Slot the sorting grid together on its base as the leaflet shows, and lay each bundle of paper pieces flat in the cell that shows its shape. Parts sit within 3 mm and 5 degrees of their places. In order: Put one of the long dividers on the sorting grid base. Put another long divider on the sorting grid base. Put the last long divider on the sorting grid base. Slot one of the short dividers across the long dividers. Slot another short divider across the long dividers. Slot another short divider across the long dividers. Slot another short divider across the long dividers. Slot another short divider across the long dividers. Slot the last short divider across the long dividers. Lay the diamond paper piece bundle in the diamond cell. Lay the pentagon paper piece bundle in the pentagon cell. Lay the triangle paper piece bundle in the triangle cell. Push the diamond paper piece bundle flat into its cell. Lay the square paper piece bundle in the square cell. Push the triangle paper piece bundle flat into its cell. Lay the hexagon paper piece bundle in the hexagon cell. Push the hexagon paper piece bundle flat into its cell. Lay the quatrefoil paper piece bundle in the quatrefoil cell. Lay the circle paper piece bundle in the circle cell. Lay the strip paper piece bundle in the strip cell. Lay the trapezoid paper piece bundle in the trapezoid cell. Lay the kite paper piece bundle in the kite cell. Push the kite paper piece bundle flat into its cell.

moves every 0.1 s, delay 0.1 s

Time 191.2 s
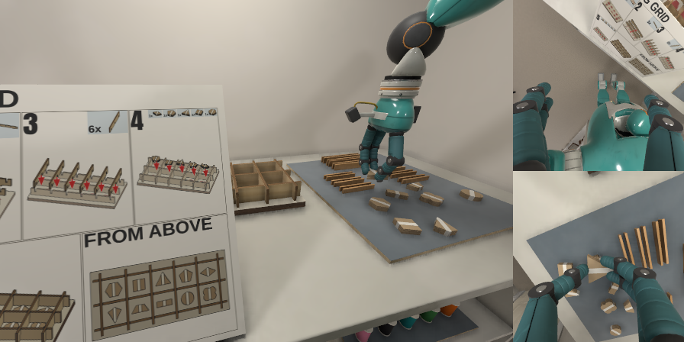C525 R561543340500600500504500600019t500478645i512511647m488518646e606435307 L431454239500600500569500572126t500575645i512426647m488426647e398431183 E454525

R451500512501496500500
R450499512501495500500
R450499513500495500500
R450499512500496500500
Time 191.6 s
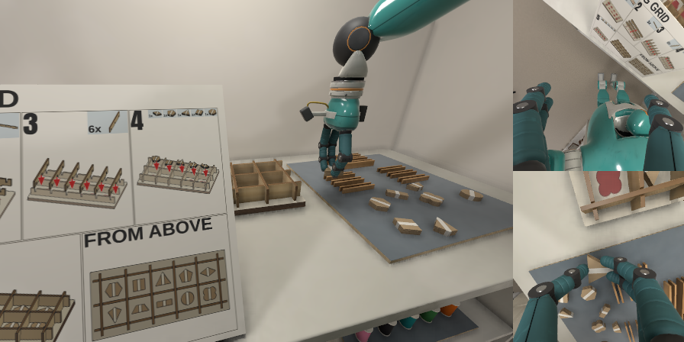C525 R537543346500600500496500600019t500478645i512511647m488518646e597453323 L431454239500600500569500572126t500575645i512426647m488426647e398431183 E454525

R449500511500496500500
R449500511500495500500e463529524
R449501512501495500500
R450500511501496500500
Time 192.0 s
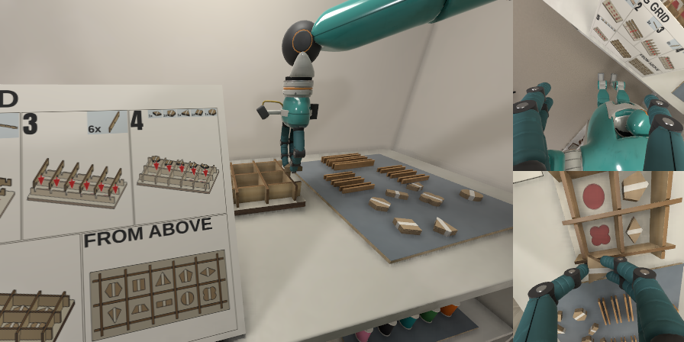C525 R517543350500600499491501600019t500478645i512511647m488518646e586463332 L431454239500600500569500572126t500575645i512426647m488426647e398431183 E454525

R451501510500496501500
R450500511500496501500
R449500511501496500500
R452499510501496500500
